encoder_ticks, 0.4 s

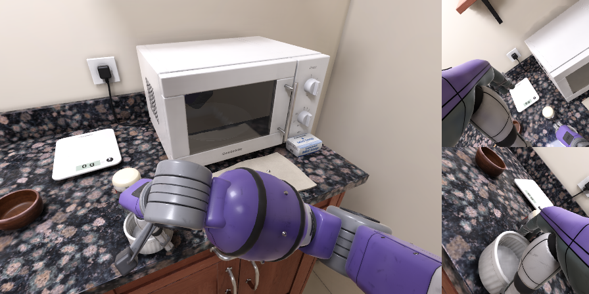R joints 71 27 -52 127 23 -94 38, 483 -29 38, 18 -7 -98, 90 42 14, 96, tips 15 -12 123, 21 106 124, 4 106 125, -13 107 122. L joints 168 5 -70 58 92 -115 57, 419 -27 528, 0 0 -100, -100 0 0, 96, tips 15 12 123, 21 -106 124, 4 -106 125, -13 -107 122. Torso joints 421. Camera 170 -37 411, 75 -35 -56, -42 -91 0
2858,2361,1452,3492,2305,979,2482,96,15,-12,123,21,106,124,4,106,125,-13,107,122,3959,2100,1253,2713,3089,737,2694,96,15,12,123,21,-106,124,4,-106,125,-13,-107,122,421

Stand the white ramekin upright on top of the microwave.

2843,2364,1444,3488,2289,996,2483,96,15,-12,123,21,106,124,4,106,125,-13,107,122,3959,2099,1253,2713,3089,737,2694,96,15,12,123,21,-106,124,4,-106,125,-13,-107,122,421
